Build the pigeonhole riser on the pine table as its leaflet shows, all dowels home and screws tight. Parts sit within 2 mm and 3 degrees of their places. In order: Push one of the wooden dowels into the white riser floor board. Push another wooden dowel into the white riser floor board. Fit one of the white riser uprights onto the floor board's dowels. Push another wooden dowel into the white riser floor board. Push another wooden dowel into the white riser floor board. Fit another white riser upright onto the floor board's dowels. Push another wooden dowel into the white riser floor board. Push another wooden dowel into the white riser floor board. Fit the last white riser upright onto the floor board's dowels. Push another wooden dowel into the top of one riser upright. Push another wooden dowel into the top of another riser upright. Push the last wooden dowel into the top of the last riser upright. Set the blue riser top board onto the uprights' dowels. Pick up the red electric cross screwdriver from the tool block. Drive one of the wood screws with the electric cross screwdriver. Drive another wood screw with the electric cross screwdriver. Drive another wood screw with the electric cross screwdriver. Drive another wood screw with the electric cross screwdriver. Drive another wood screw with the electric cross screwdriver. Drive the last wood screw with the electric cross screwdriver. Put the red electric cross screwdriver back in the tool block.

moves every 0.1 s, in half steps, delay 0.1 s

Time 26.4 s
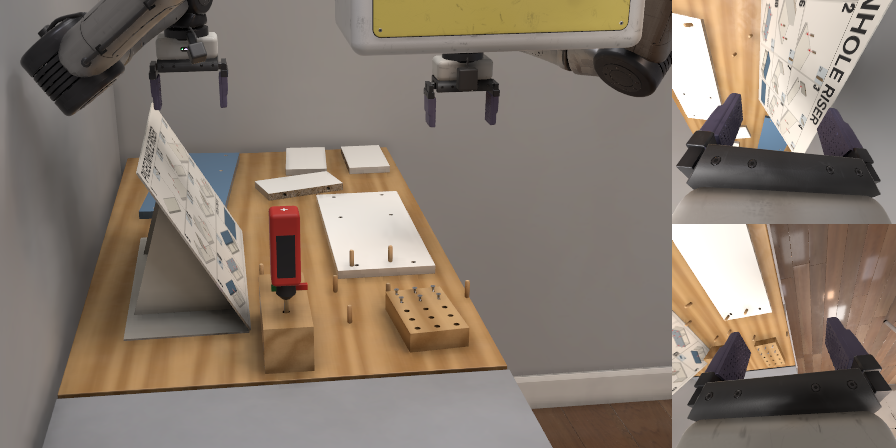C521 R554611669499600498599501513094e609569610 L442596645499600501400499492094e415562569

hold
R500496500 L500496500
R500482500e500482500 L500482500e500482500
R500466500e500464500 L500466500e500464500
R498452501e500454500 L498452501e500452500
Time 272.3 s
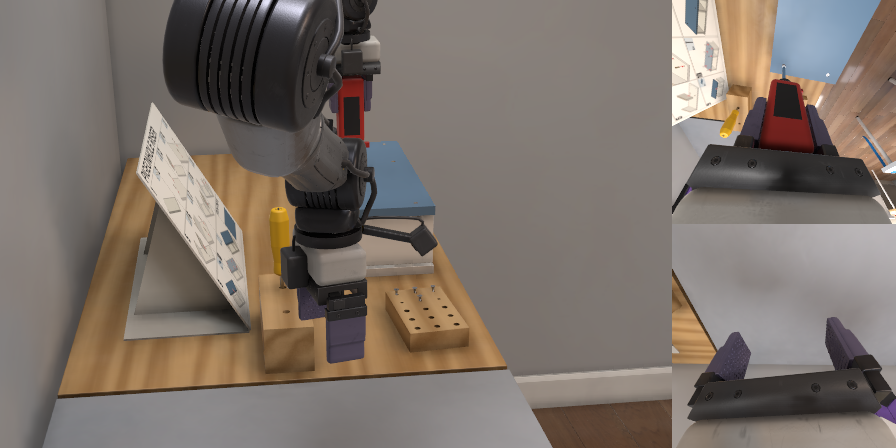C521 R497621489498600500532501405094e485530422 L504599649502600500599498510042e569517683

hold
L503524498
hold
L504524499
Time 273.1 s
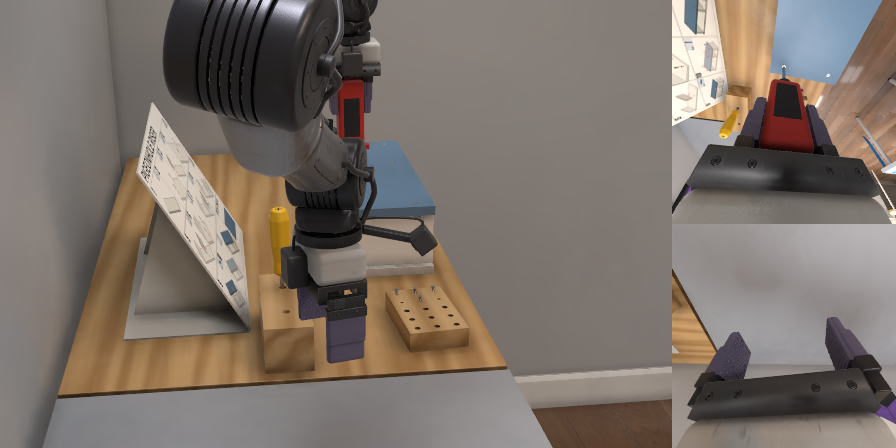C521 R497621489498600500532501405094e485530422 L504600649502600500599498510042e569517683

hold
L503524498
L503524498
hold
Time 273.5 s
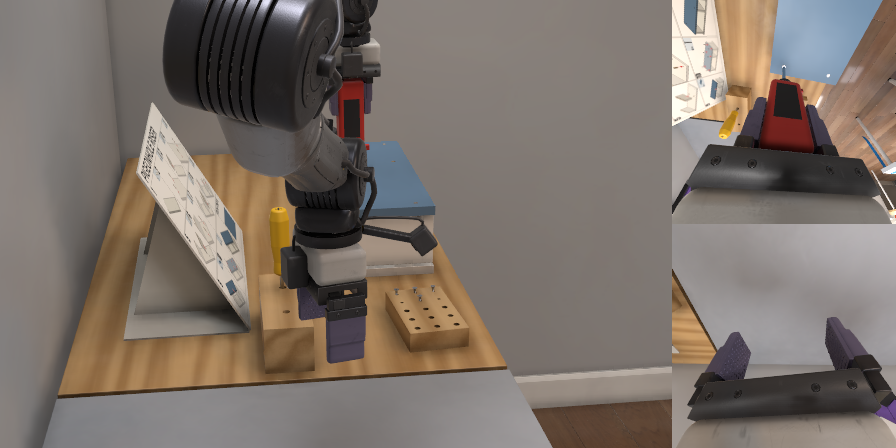C521 R497621489498600500532501405094e485530422 L504600649502600500599498510042e569517683

L504524499
hold
L503524498
L502524499
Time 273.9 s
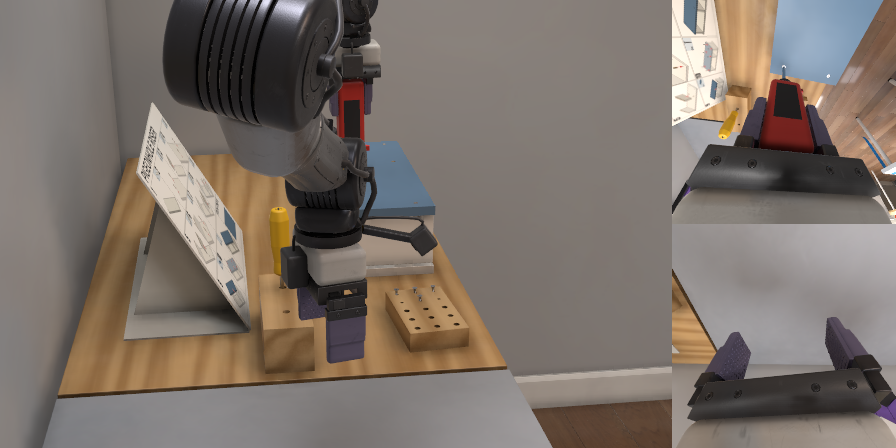C521 R497621489498600500532501405094e485530422 L504600649502600500599498510042e569517683

L502524499
hold
L503524498
hold
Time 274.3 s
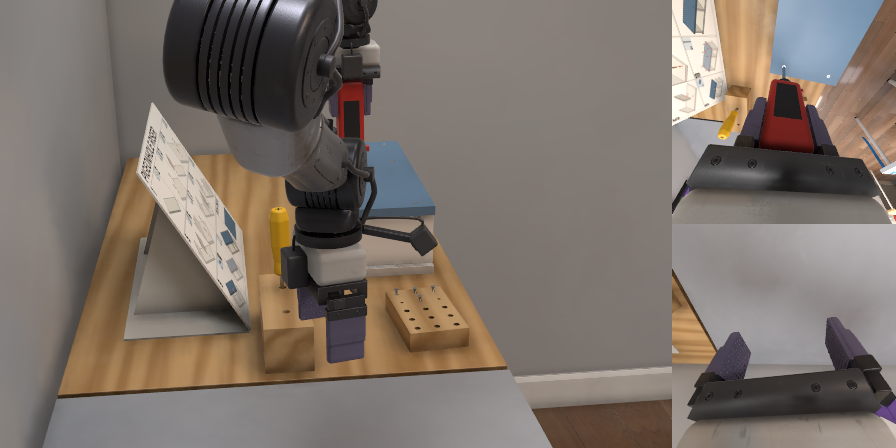C521 R497621489498600500532501405094e485530422 L504601649502600500599498511042e569517683

hold
L504526499
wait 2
L503520498
L503512498
L504496499
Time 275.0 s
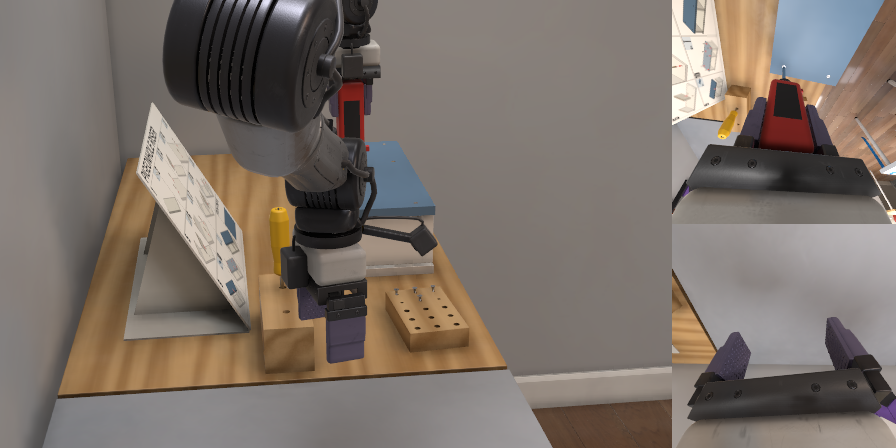C521 R497621489498600500532501405094e485530422 L504601649502600500599498511042e569517683

L506482495
L516482475
L530494448
L546516426
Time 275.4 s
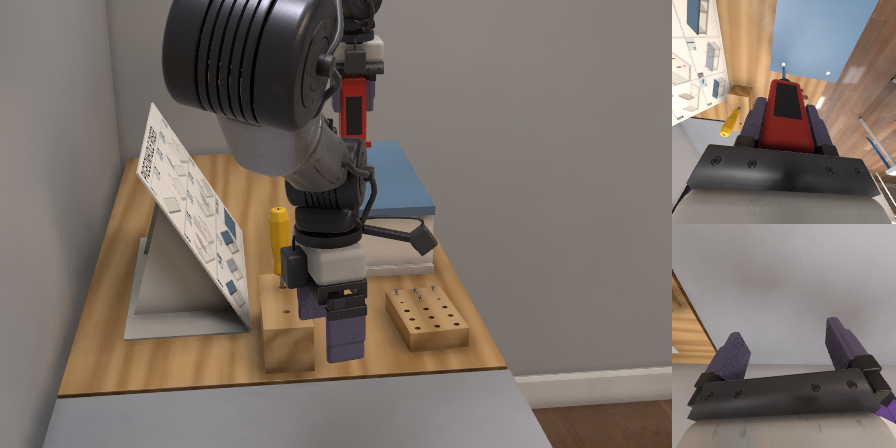C521 R497621489498600500532501405094e485530422 L506598647501600501600499508042e570517684

L550528415
L550532412
L547532412
L547534412e501556466
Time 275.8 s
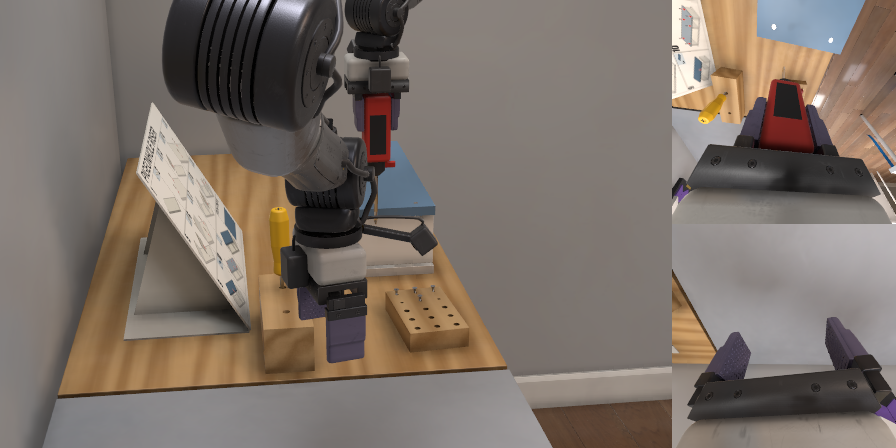C521 R497621489498600500532501405094e485529422 L515603630501600501600499509042e571523680

L549536413
L550534418
L543530428
L533524446
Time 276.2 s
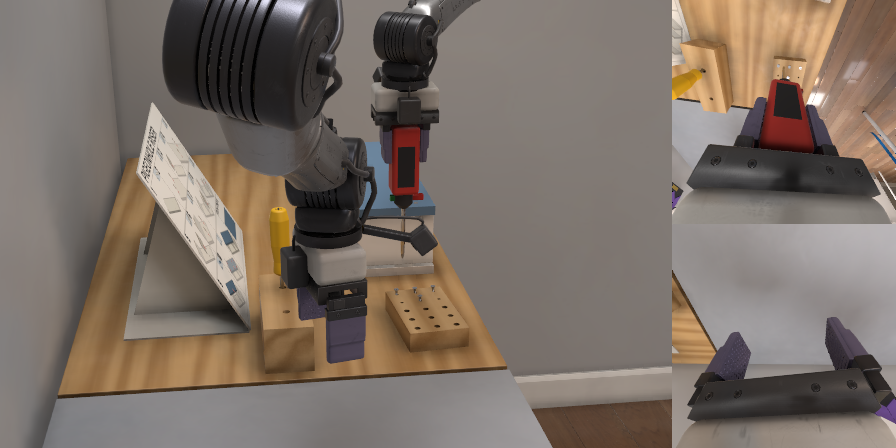C521 R497621489498600500532501405094e485529422 L525611612501600501600499509042e571534673

L521518465
L510508484
hold
hold
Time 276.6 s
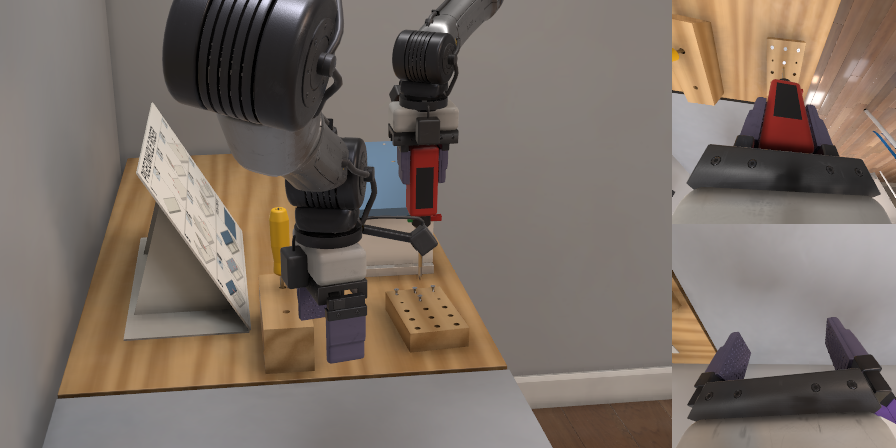C521 R497621489498600500532501405094e485529422 L530615604501600501600499508042e570540669

hold
hold
L501508502
L501516502
L501520502
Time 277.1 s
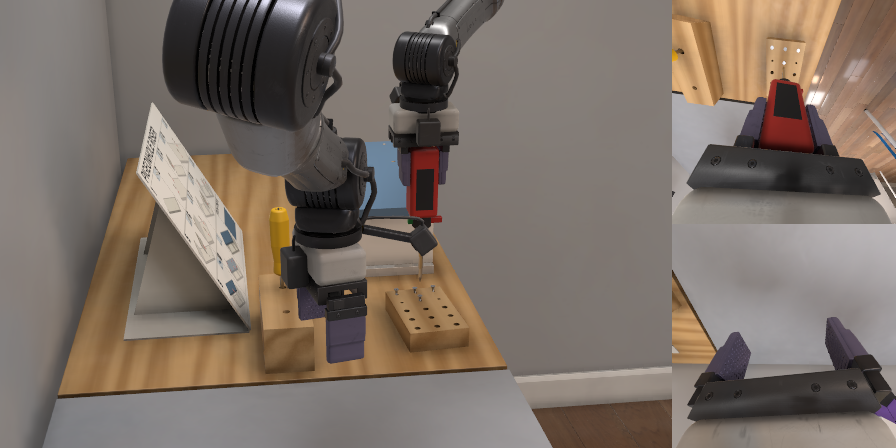C521 R497621489498600500532501405094e485529422 L530616604501600500600499509042e570540669

L500520503
L500516503
L501512502
L500510500
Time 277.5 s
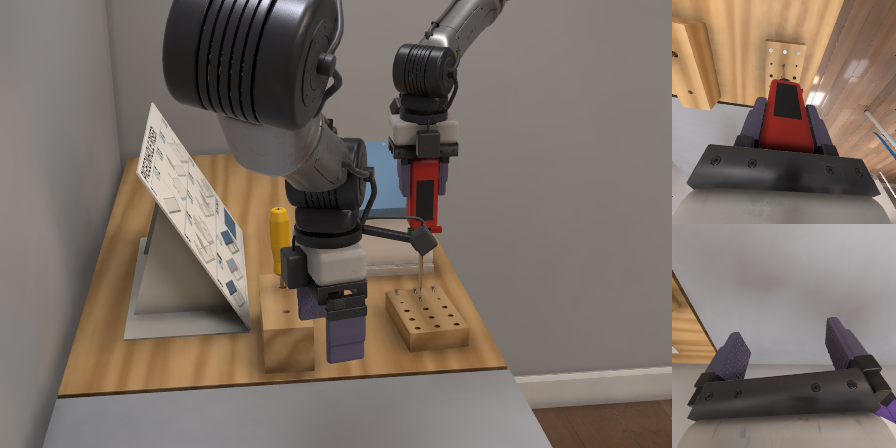C521 R497621489498600500532501405094e485529422 L530620604501600500600499509042e570541668

L500512500
L500510500
L501510502
L503510500
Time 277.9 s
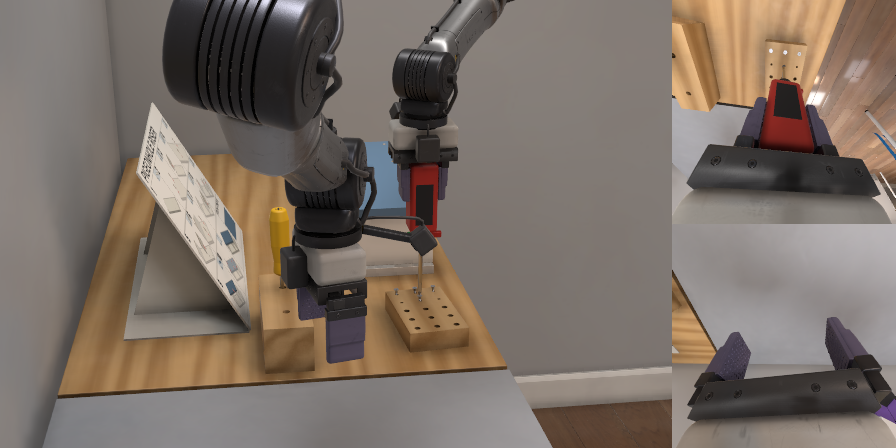C521 R497621489498600500532501405094e485529422 L530621604501600500600499509042e570542667

hold
hold
hold
hold
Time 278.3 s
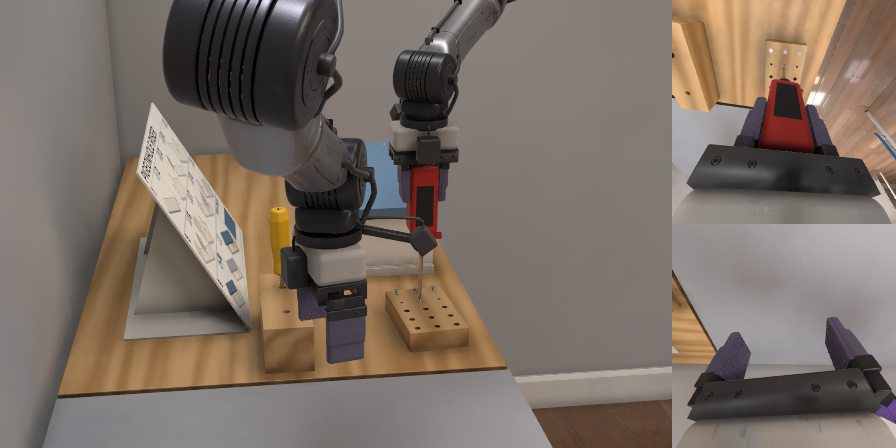C521 R497621489498600500532501405094e485529422 L530622604501600500600499509042e570542667

hold
hold
hold
hold
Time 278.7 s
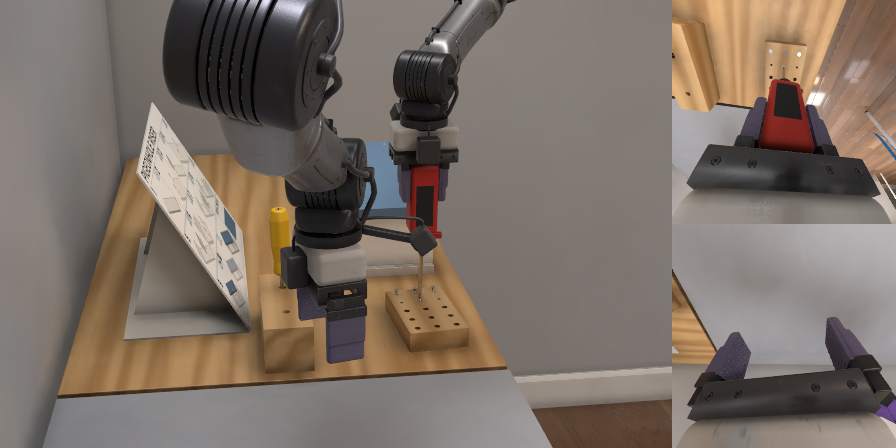C521 R497621489498600500532501405094e485529422 L530622604501600501600499509042e570542667

hold
hold
L500500500
L500494500
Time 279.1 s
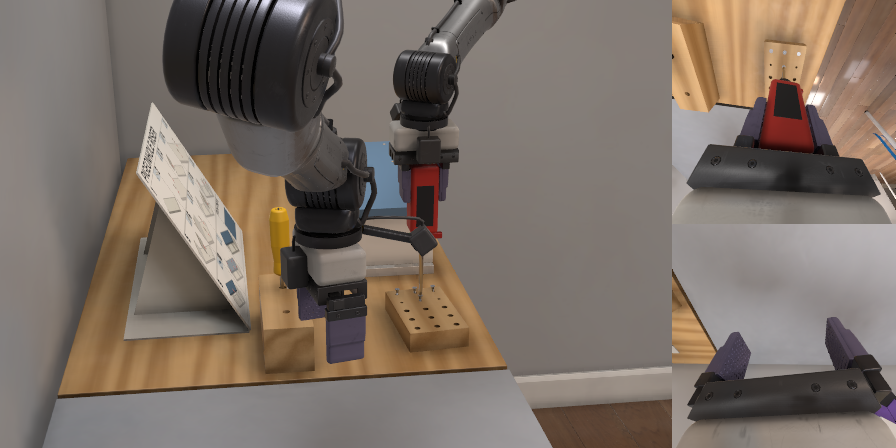C521 R497621489498600500532501405094e485529422 L530622604501600501600499509042e570542667

L500484500
L498472501
L497462500
L498456501
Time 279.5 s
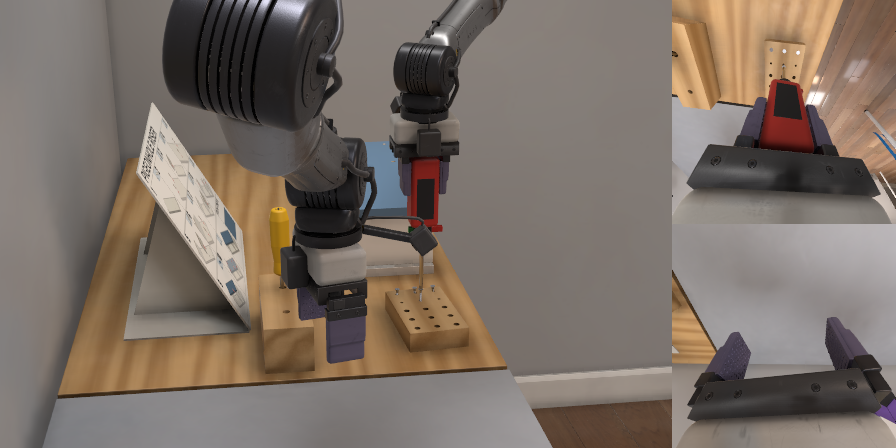C521 R497621489498600500532501405094e485529422 L530618604501600500600499508042e570541668

L500440516e512474521
L499424534e522458534
L499412554
L497410571
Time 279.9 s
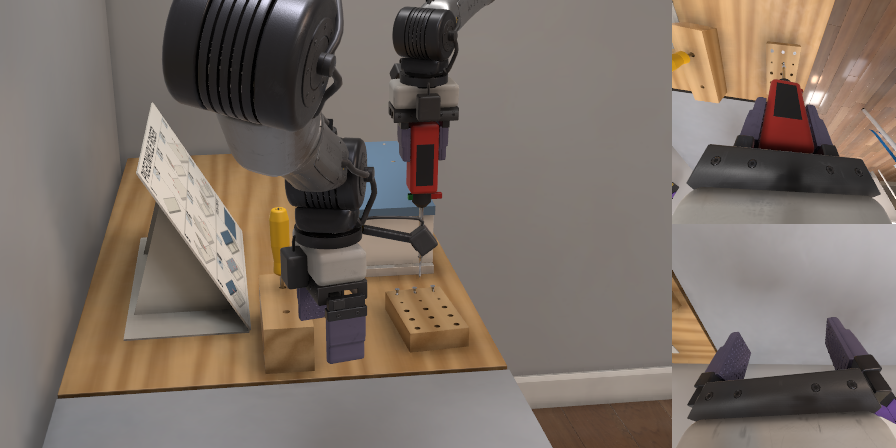C521 R497621489498600500532501405094e485529422 L530605609501600500600499509042e573535673

L497420587
L494438596
L495464606
L492482616
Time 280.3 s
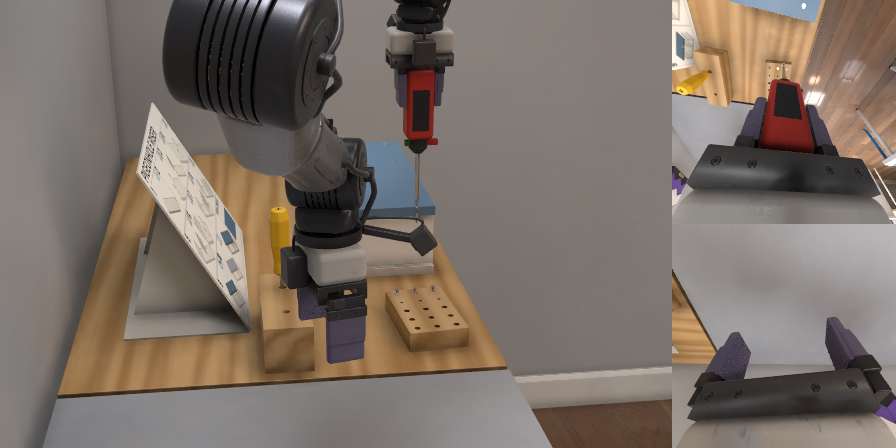C521 R497621489498600500532501405094e485529422 L530590627501600500600499509042e581518683

L493494623
L492498626
L492498629
L492498629
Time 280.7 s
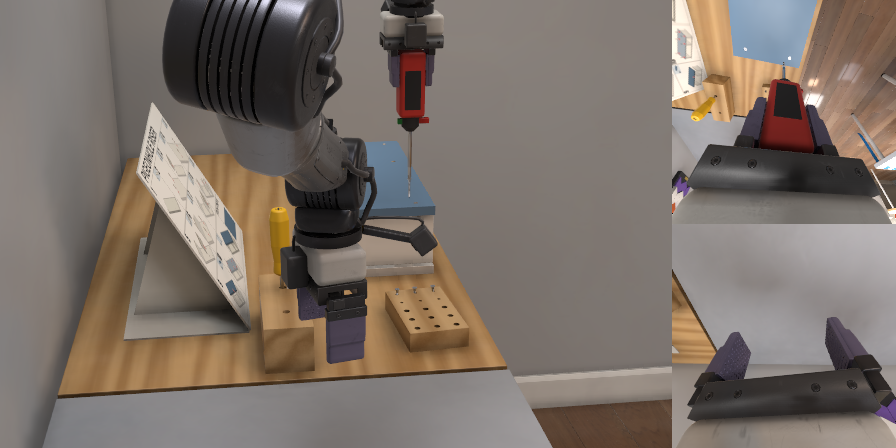C521 R497621489498600500532501405094e485529422 L529589653501600500600499509042e591503686

L491498627
L491498627e517486499
L490496626e513498497
L494498625e500500500
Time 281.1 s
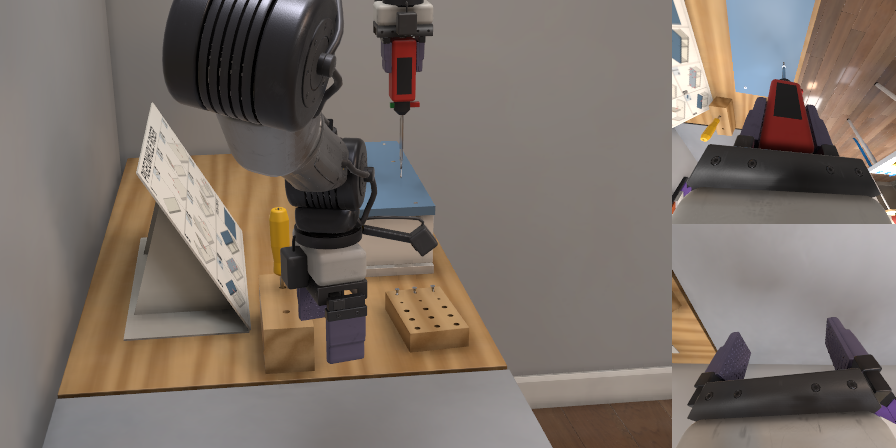C521 R497621489498600500532501405094e485529422 L527589676501600500600499509042e596497687

L494498622
L494498615
L494498589
L496496559
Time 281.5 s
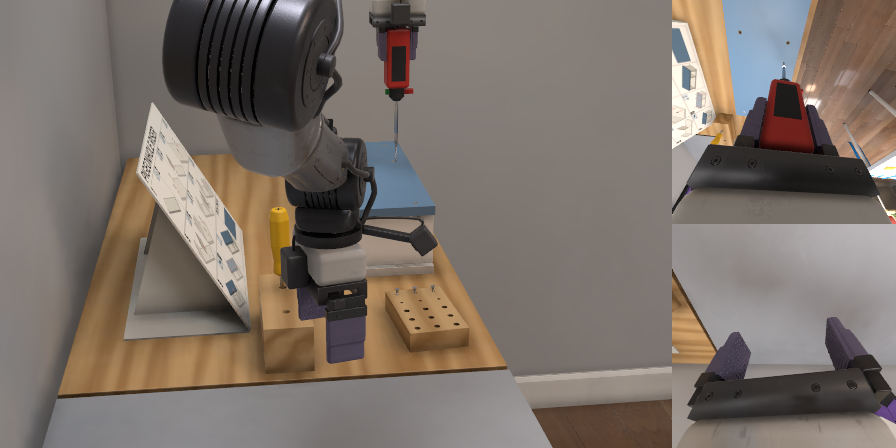C521 R497621489498600500532501405094e485530422 L526589704501600500600499508042e594497687

L498496527
L499498508
hold
L500498500
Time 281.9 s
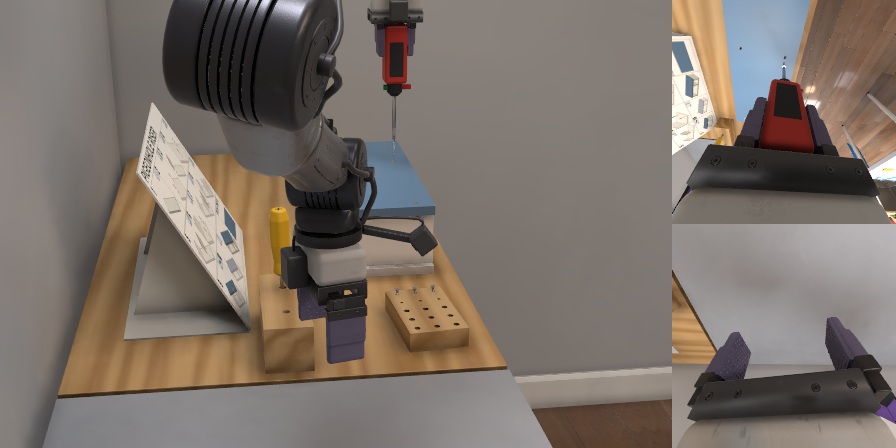C521 R497621489498600500532501405094e485530422 L526589709501600500600499509042e593498687

hold
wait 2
L502506509
L502514516
L501516514
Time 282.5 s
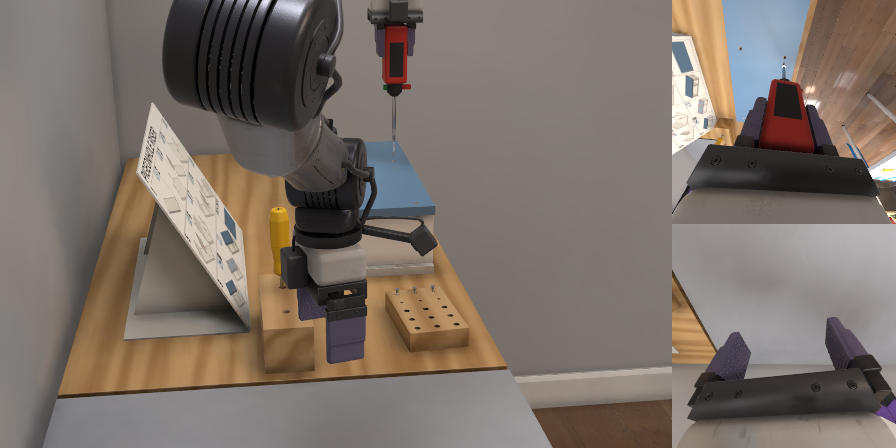C521 R497621489498600500532501405094e485530422 L526589710501600500600499509042e592498687

L499512506
L500510500
L502510499
hold
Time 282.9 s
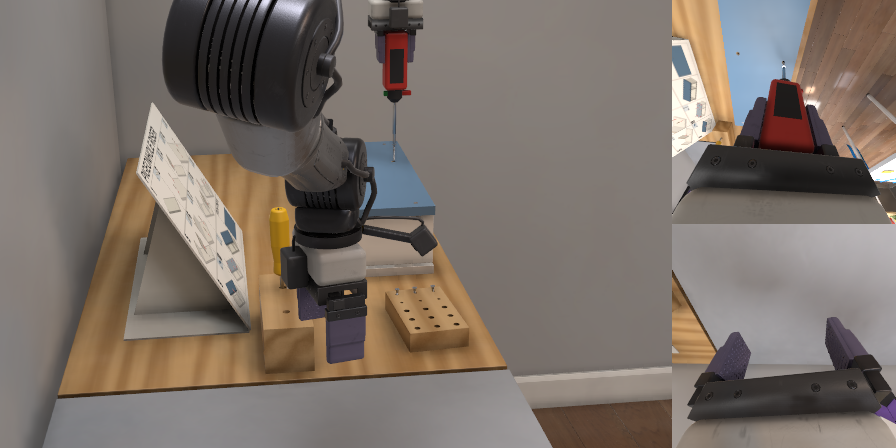C521 R497621489498600500532501405094e485530422 L526592711501600500600499509042e591500687

hold
hold
hold
L500504500
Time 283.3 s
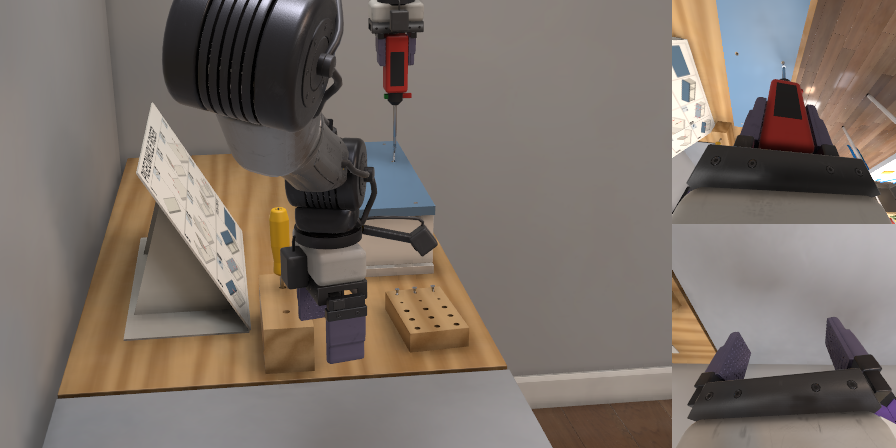C521 R497621489498600500532501405094e485530422 L526593711501600500600499509042e591500687

L500510500
L500516500
L501516502
L501514502
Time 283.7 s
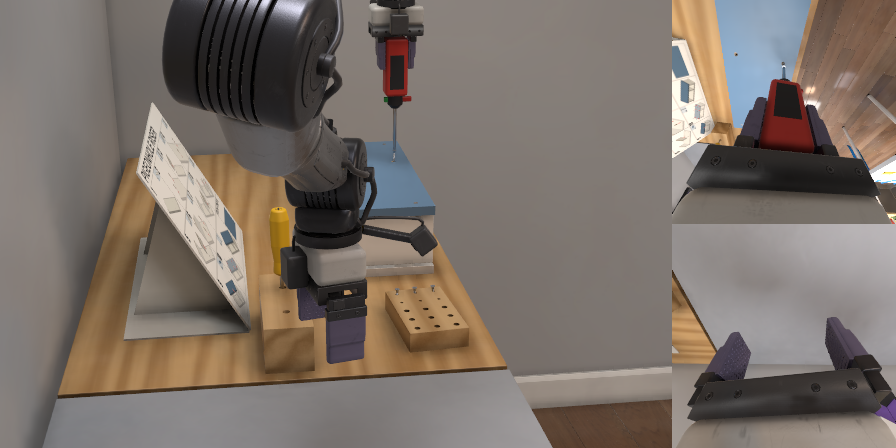C521 R497621489498600500532501405094e485530422 L526595711501600500600499509042e590501687

L501508502
hold
hold
hold
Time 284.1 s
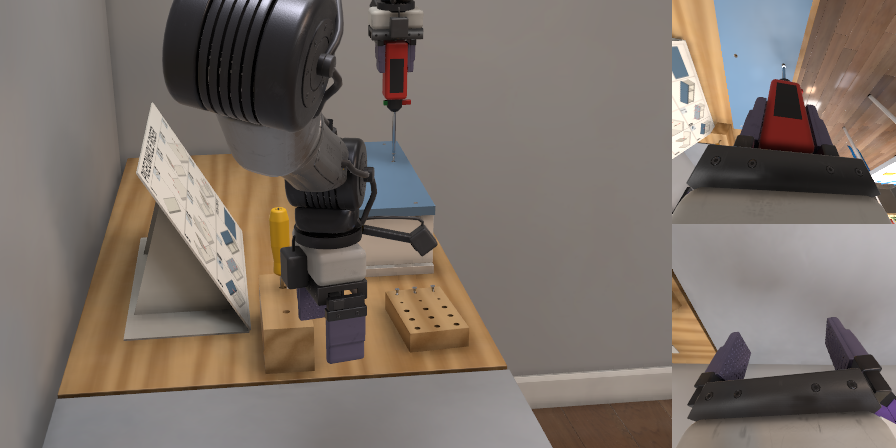C521 R497621489498600500532501405094e485530422 L526596712500600500600500509042e589502687

hold
hold
L503510498
L503514500
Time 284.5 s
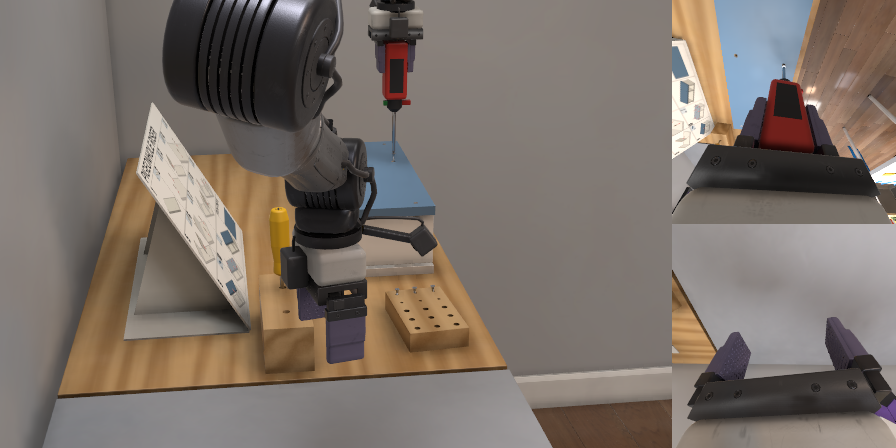C521 R497621489498600500532501405094e485530422 L526597712500600500600500509042e589502687

L503520498
L503524498
hold
L505526496
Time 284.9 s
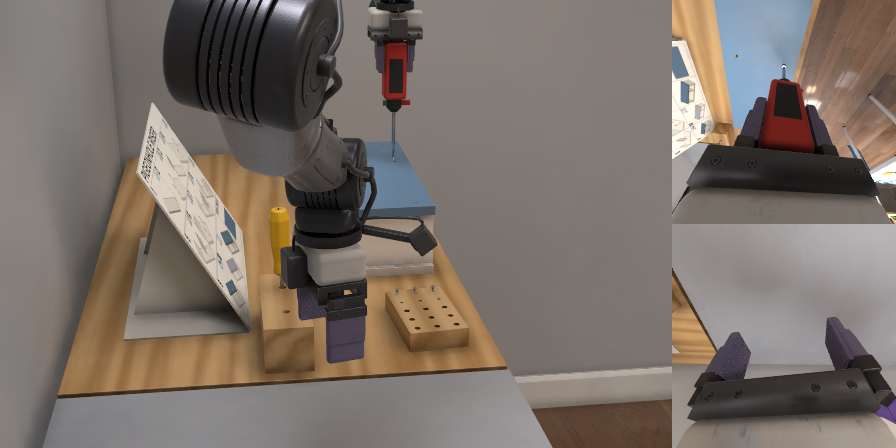C521 R497621489498600500532501405094e485529422 L526597712500600499600500509042e589503687

hold
L505526496
hold
L505526496
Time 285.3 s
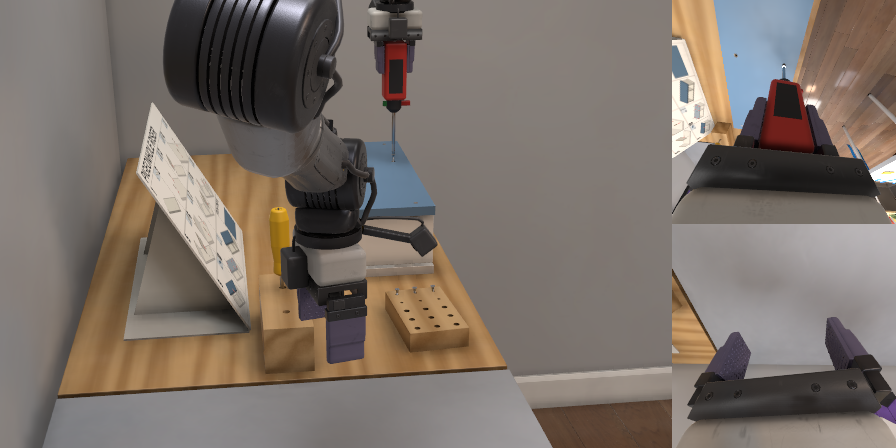C521 R497621489498600500532501405094e485530422 L526597712501600499600499509042e588503687

hold
L505526496
hold
L505526496
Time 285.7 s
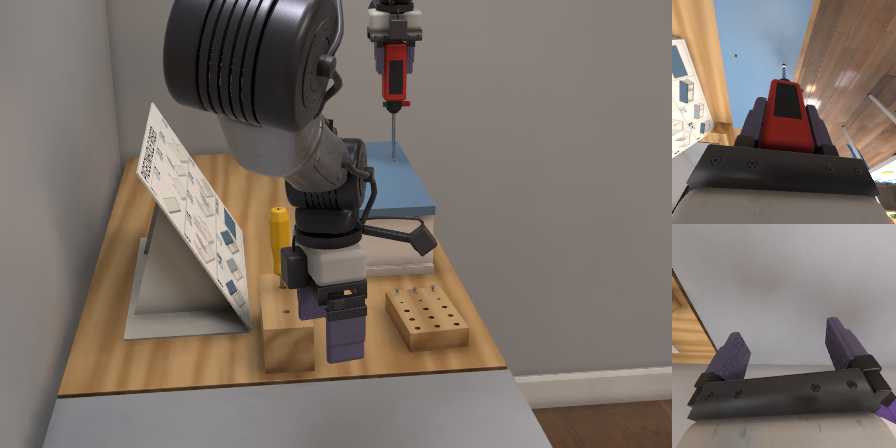C521 R497621489498600500532501405094e485530422 L526597712501600498600499509042e588503687

hold
L505526496
L505526496504502499500
hold
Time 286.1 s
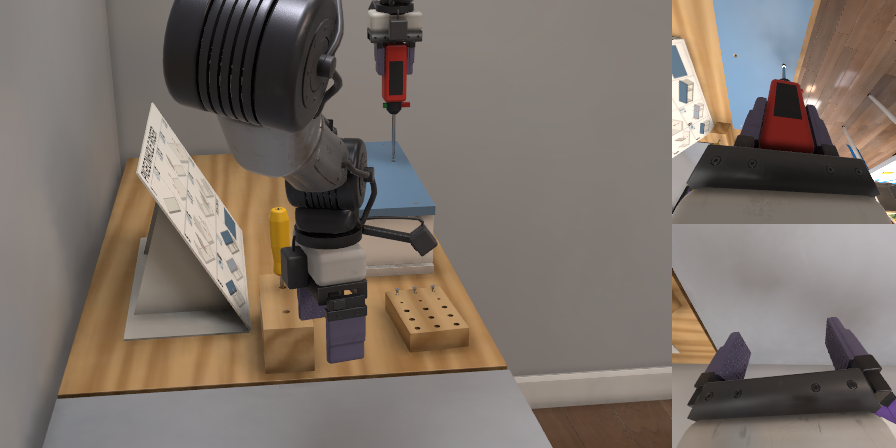C521 R497621489498600500532501405094e485530422 L526598712501600498600499509042e588503687

L505526496
hold
L505526496
L505526496
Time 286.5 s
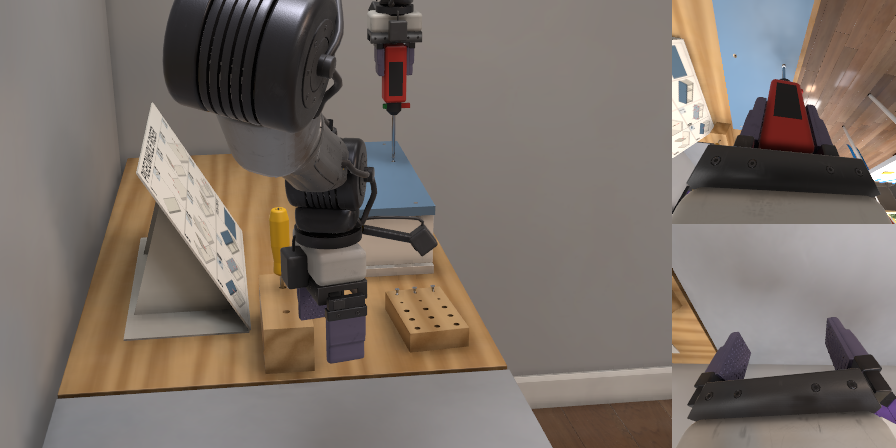C521 R497621489498600500532501405094e485530422 L526598712501600498600499509042e588503687

L505526496
L505526496
L505526496
L505526496
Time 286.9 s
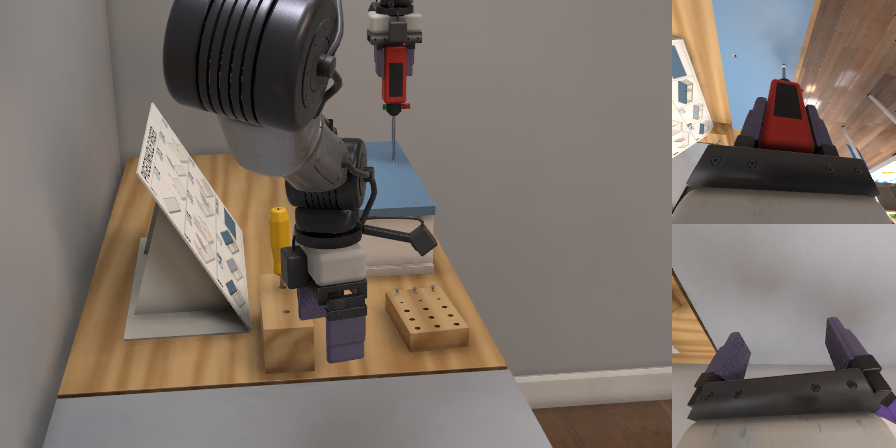C521 R497621489498600500532501405094e485530422 L526599712501600498600499509042e588504687

L505526496
L505526496
L505526496
L505528496
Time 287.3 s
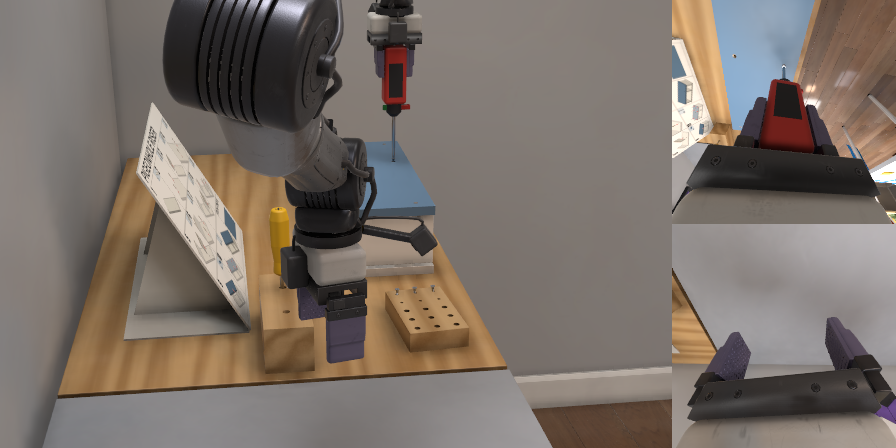C521 R497621489498600500532501405094e485530422 L526599712501600498600499509042e587504687

hold
hold
hold
L505526496
